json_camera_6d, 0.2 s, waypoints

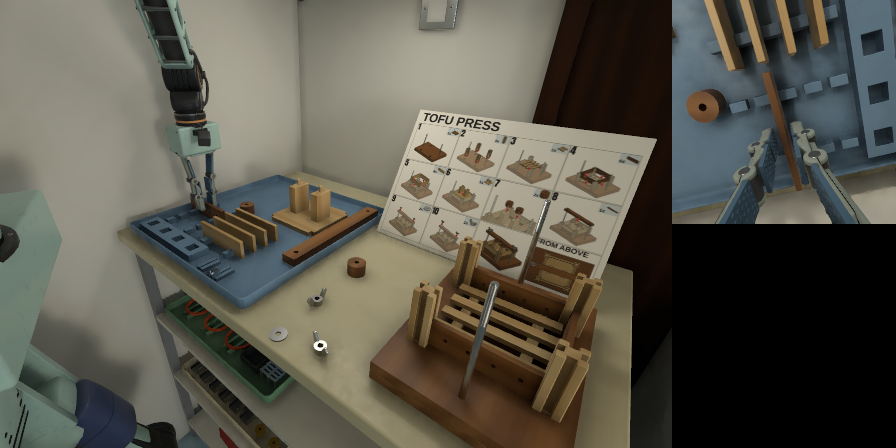R -320 -60 816, -1 89 46, -63 35 -69, 19. Base. Camera 382, 2 -89 -46
{"arm": {"position": [-0.320, -0.060, 0.816], "rotation": [0.779, 0.302, -0.549, -0.627, 0.354, -0.694], "gripper": 0.019}, "base": [0.000, 0.000, 0.000]}

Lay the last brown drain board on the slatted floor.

{"arm": {"position": [-0.320, -0.059, 0.816], "rotation": [0.779, 0.301, -0.549, -0.626, 0.354, -0.694], "gripper": 0.001}, "base": [0.000, 0.000, 0.000]}
